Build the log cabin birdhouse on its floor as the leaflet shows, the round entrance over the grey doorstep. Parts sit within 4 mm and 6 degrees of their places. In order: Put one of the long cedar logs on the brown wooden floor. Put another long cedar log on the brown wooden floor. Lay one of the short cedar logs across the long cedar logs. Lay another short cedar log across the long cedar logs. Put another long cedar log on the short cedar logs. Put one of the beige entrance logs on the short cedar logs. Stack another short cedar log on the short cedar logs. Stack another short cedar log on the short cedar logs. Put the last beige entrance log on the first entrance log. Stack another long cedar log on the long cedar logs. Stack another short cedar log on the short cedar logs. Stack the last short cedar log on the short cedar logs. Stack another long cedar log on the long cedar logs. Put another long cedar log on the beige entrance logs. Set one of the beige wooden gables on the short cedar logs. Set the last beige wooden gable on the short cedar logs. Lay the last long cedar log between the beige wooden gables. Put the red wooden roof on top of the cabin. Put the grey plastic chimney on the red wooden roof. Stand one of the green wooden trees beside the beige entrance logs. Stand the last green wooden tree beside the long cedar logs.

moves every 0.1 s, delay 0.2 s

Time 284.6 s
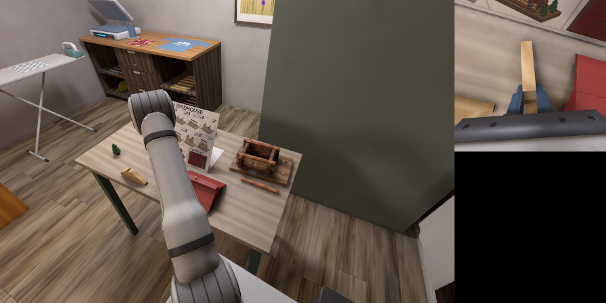C542 R429688424500600500599500487019e455567360 E441542

R502463499
R506452500500501500500
R512452499500502500500
R518459497500502500500
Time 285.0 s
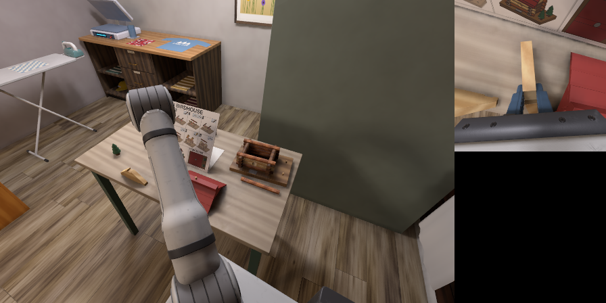C542 R429680423500600500599500487019e456562357 E441542

R526466495500502500500
R532471495500502500500
R540478494500502500500
R548484493500503500500
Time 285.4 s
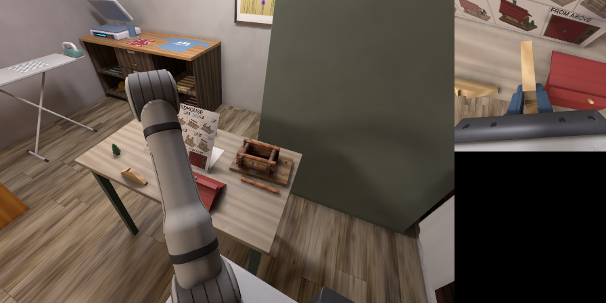C542 R436663422500600500599500484019e463551351 E441542

R556491491499504499500
R562496490499504499500
R564499491500503500500
R564500493500503500500
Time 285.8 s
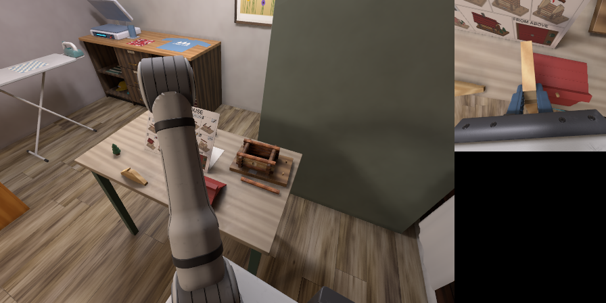C542 R455656419500600500598500480019e473543346 E441542

R565501495500504499500
R566501500500504499500
R567501506500504499500
R567501510500504500500
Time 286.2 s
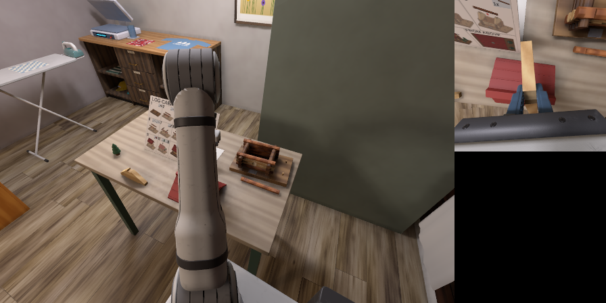C542 R482656416500600500597500475019e486539343 E441542

R565501515500504500500
R563501519500504499500
R562501523500503499500
R561501525500503499500
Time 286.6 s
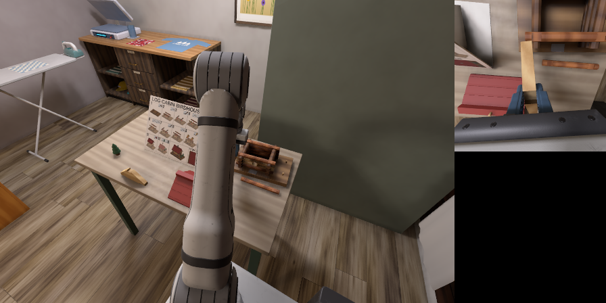C542 R510656419499600500595501469019e499542346 E441542

R561502525500503500500
R559502524500503500500
R552502522501503499500
R543501518501502499500
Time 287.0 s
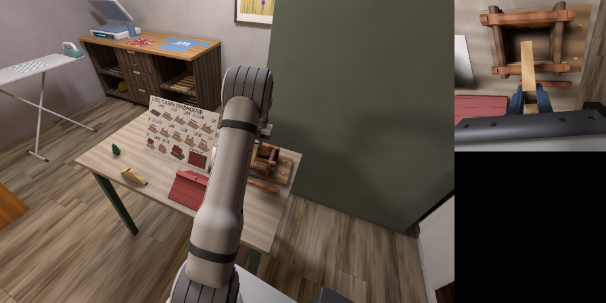C542 R536657429500600499594500465019e512551352 E441542

R528503512
R516504507
R506503504
R502501501
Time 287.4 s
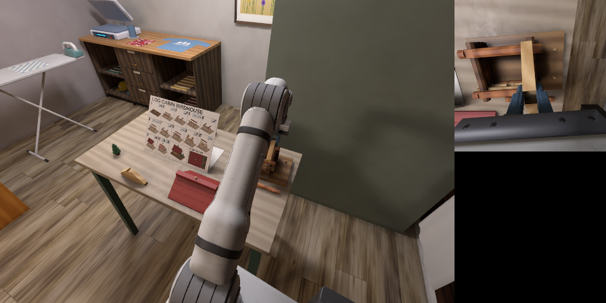C542 R554658436500600500593500462019e521562357 E441542

hold
hold
R499505500500501500500
R499511500
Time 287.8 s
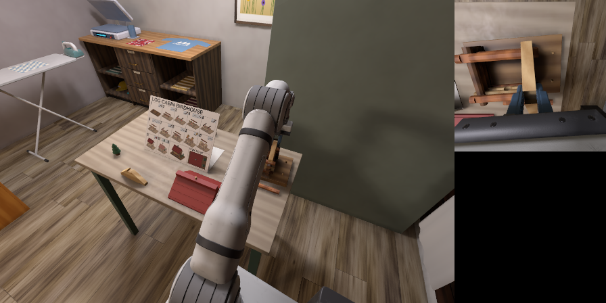C542 R556659437500600500593500462019e522564358 E441542

R500512500
R500509500
R500507500
R500506501
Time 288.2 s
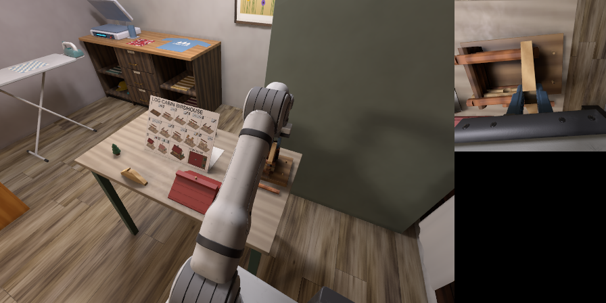C542 R556662437500600500592500462019e523565359 E441542

R500504501
R500502500
R499501500
hold
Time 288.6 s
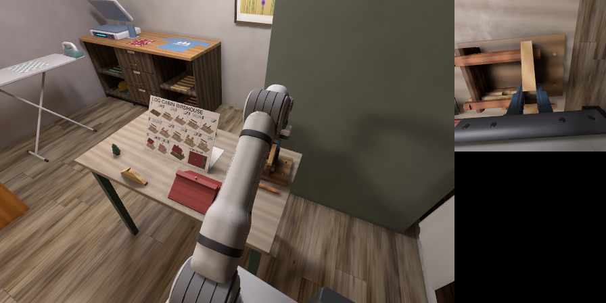C542 R556665437500600500592500462019e523567360 E441542

R500500500
hold
R500500500500500500515
R500500500500500500509
hold
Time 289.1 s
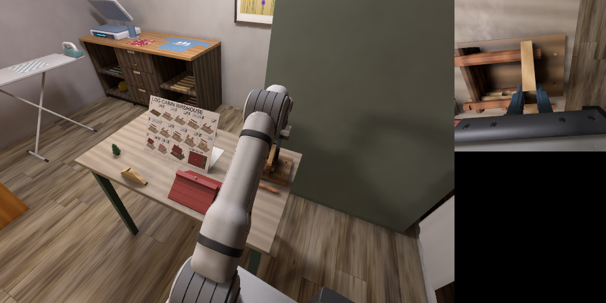C542 R556665437500600500592500461019e523567360 E441542

hold
R500498500500500500506
R500490500
R499480500500499500500
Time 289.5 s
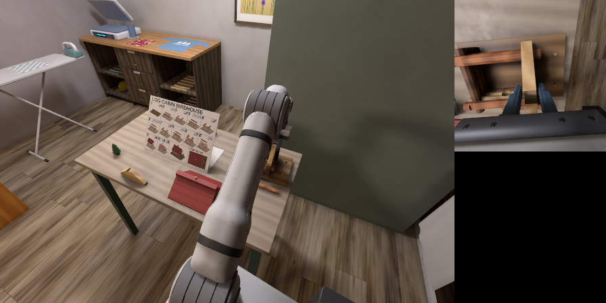C542 R556665437500600500592500461028e523567360 E441542

R495469499500497500500
R489464499500495500500
R478468497500494500500
R468477496500493500500
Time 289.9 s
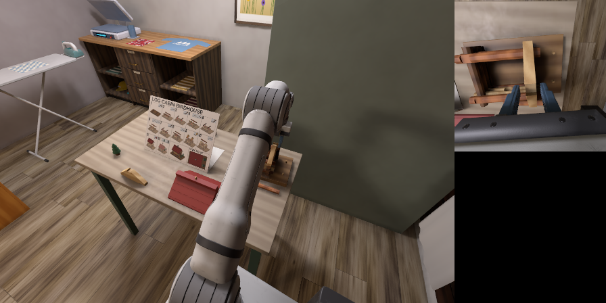C542 R555658437500600500593500463035e522563358 E441542

R455489495500491500500
R445498495500488500500
R438506494500486500500
R435510493500485500500
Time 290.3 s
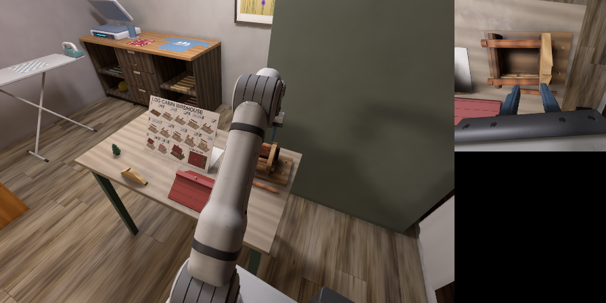C542 R542648436500600500596500473035e514554354 E441542

R435512492499484500500
R436512493499484500500
R436511494500483501500
R435511494500483501500
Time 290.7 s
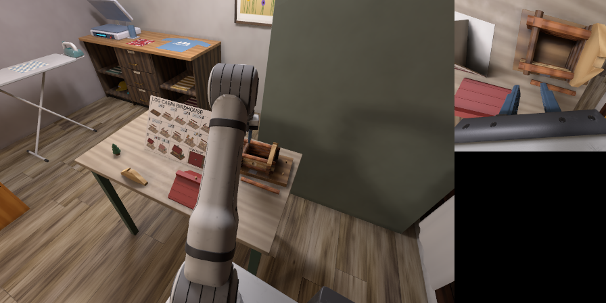C542 R516651433501600500600499495035e501549353 E441542

R435511493500482501500
R435512493500482500500
R435511493500482500500
R435511494500482500500
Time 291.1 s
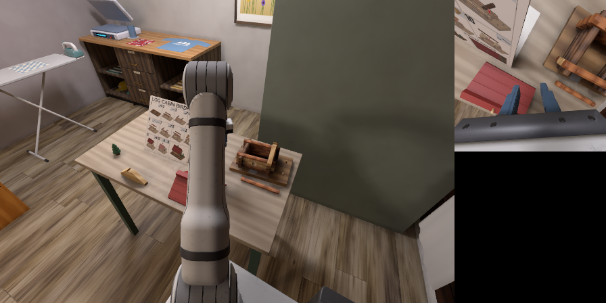C542 R489656431500600500598500520035e489547353 E441542

R435512494500482501500
R435512493500482501500
R435512491500482501500
R435512491500482500500
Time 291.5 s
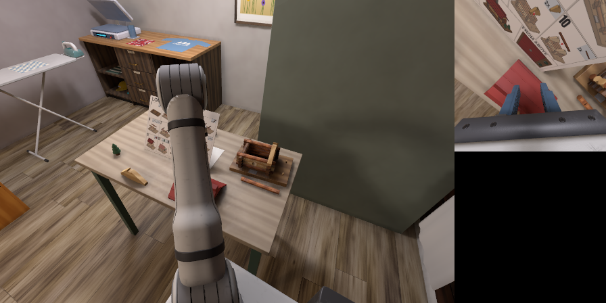C542 R461661429501600500590499545035e475550353 E441542

R435513491500483500500
R434513493500484501500
R434512494500484501500
R434512494500485500500
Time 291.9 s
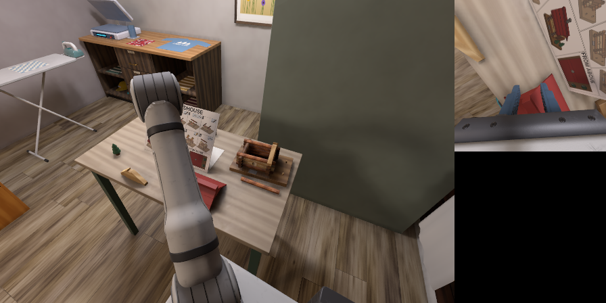C542 R434666425501600500575499566035e461555354 E441542

R435512493500486500500
R438512493500487501500
R446511494500489501500
R456510494500492501500
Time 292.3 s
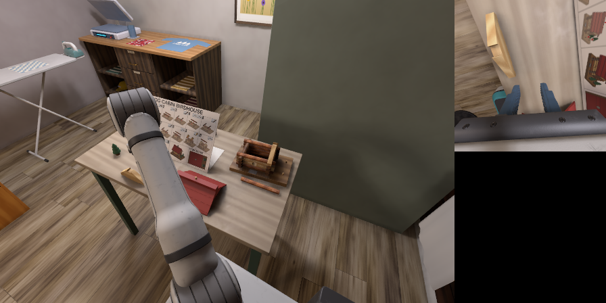C542 R406672423501600500559499581035e446565354 E441542

R470509496500495501500
R483507498500497501500
R494504499
hold
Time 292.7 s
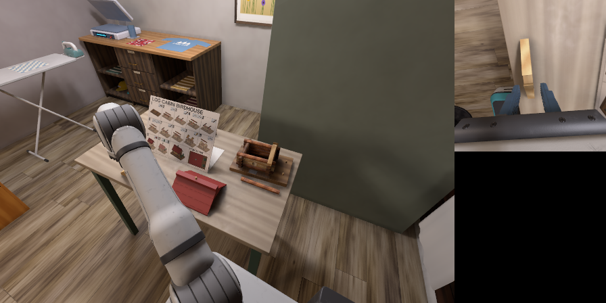C542 R387676420500600500548500588035e436574354 E441542

hold
hold
hold
R502505501
R503510501
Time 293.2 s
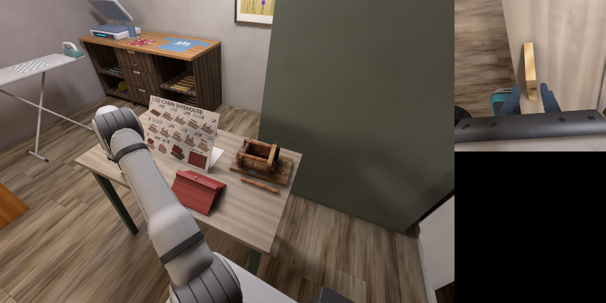C542 R386677420500600500547500588035e435576354 E441542

R503516501
R501518500
R500518500
R500515500
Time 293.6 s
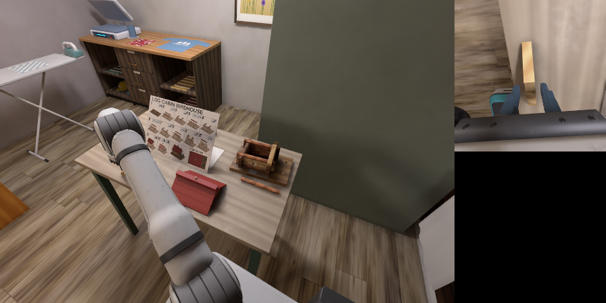C542 R386682421500600500547500588035e435578355 E441542

R500510500
R500507500501500500474
R500504500
hold
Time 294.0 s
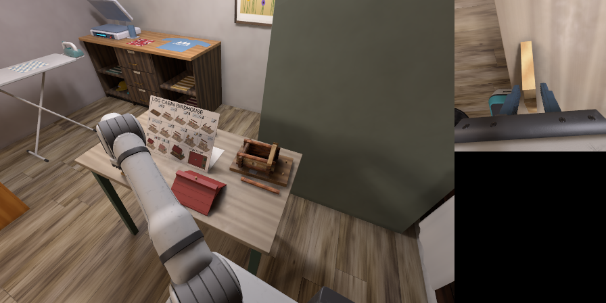C542 R386688421500600500547500588035e434581356 E441542

hold
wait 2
R501498500
R501491500
R503483499500501500500
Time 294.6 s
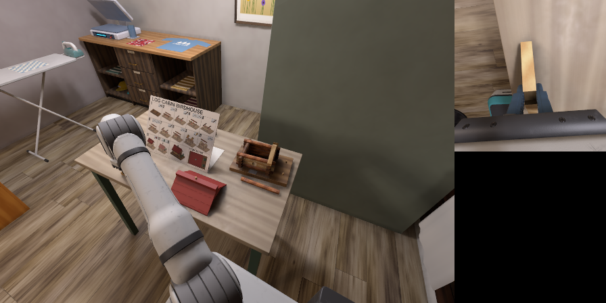C542 R386689421500600501547500588019e433582356 E441542

R517477495500504500500
R533474490500507500500
R548473486499510500500
R556474484499513500500
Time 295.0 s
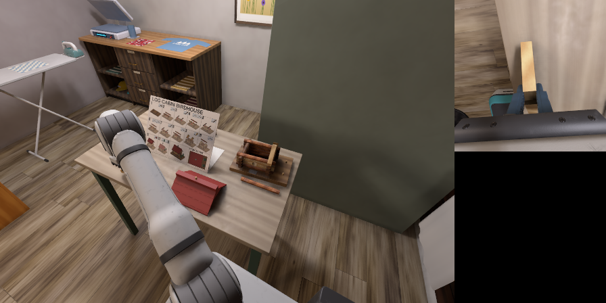C542 R389683420500600501549499587019e436576355 E441542

R560475484499515499500
R561474483500516499500
R561475483500517499500
R561476484500517500500
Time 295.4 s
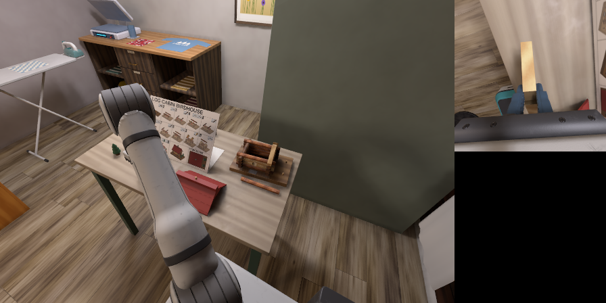C542 R411672414500600500564500577019e448557350 E441542

R560477486499518500500
R560476487499519499500
R560477490499518499500
R560478495500518499500
